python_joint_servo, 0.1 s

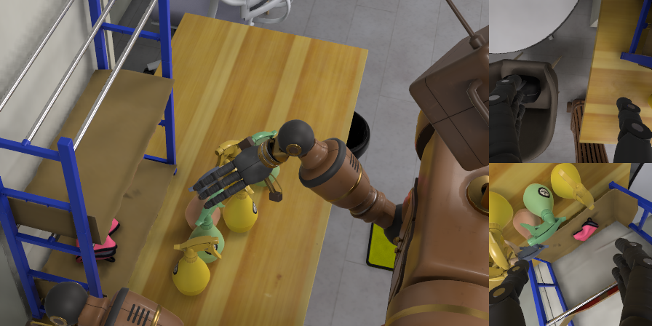R joints 4 2 129 7 -94 -57, 543 -219 295, 63 10 -77, 35 85 39, 119, tips 0 -69 146, 23 68 147, 0 68 147, -23 68 147. L joints 49 0 55 0 -104 90, 699 236 222, 0 0 -100, 0 -100 0, 126, tips 0 76 145, 23 -74 147, 0 -74 147, -23 -74 147. Torso joints 855. Camera 277 818 1640, 13 -63 -76, -97 -25 4
right.servo_j([0.073, 0.034, 2.258, 0.128, -1.644, -0.994])
right.gripper.move(0.119)
right.move_thumb(0.000, -0.069, 0.146)
right.move_index(0.023, 0.068, 0.147)
right.move_middle(0.000, 0.068, 0.147)
right.move_ring(-0.023, 0.068, 0.147)
left.servo_j([0.850, 0.000, 0.963, -0.001, -1.813, 1.571])
left.gripper.move(0.126)
left.move_thumb(0.000, 0.076, 0.145)
left.move_index(0.023, -0.074, 0.147)
left.move_middle(0.000, -0.074, 0.147)
left.move_ring(-0.023, -0.074, 0.147)
torso.move(0.855)

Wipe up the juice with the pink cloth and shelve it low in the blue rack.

right.servo_j([0.022, 0.054, 2.342, 0.142, -1.673, -0.978])
right.gripper.move(0.126)
right.move_thumb(0.000, -0.073, 0.146)
right.move_index(0.023, 0.074, 0.146)
right.move_middle(0.000, 0.074, 0.146)
right.move_ring(-0.023, 0.074, 0.146)
